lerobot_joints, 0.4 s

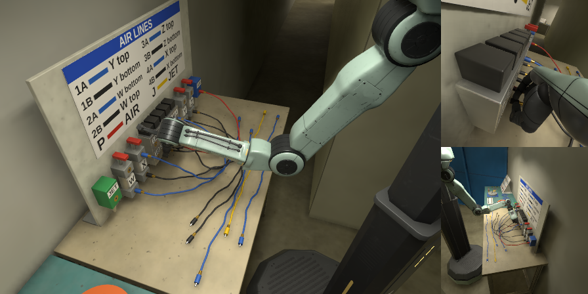R joints -53 22 83 -40 -91 102, 551 398 50, 27 24 -93, 68 -73 1, 0, tips 17 43 128, 25 68 131, 9 54 76, -14 52 67. Torso joints 705. Base. Camera -246 604 762, 66 -36 -66, -48 -88 0
{"j1.pos": -53.3, "j2.pos": 21.9, "j3.pos": 82.7, "j4.pos": -40.4, "j5.pos": -91.4, "j6.pos": 101.6, "grip.pos": 0, "thumb_x.pos": 17.3, "thumb_y.pos": 43.4, "thumb_z.pos": 128.2, "index_x.pos": 24.6, "index_y.pos": 67.5, "index_z.pos": 131.5, "middle_x.pos": 8.5, "middle_y.pos": 53.7, "middle_z.pos": 75.5, "ring_x.pos": -13.6, "ring_y.pos": 51.9, "ring_z.pos": 67.1, "t1.pos": 705.0, "forward.pos": 0.0, "left.pos": 0.0, "turn_left.pos": 0.0}

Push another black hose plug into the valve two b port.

{"j1.pos": -53.2, "j2.pos": 22.2, "j3.pos": 82.2, "j4.pos": -39.8, "j5.pos": -91.2, "j6.pos": 101.4, "grip.pos": 0, "thumb_x.pos": 21.6, "thumb_y.pos": 65.0, "thumb_z.pos": 114.5, "index_x.pos": 29.3, "index_y.pos": 45.7, "index_z.pos": 115.8, "middle_x.pos": 8.5, "middle_y.pos": 53.7, "middle_z.pos": 75.9, "ring_x.pos": -13.6, "ring_y.pos": 51.9, "ring_z.pos": 67.0, "t1.pos": 704.8, "forward.pos": 0.3, "left.pos": 0.0, "turn_left.pos": 0.0}
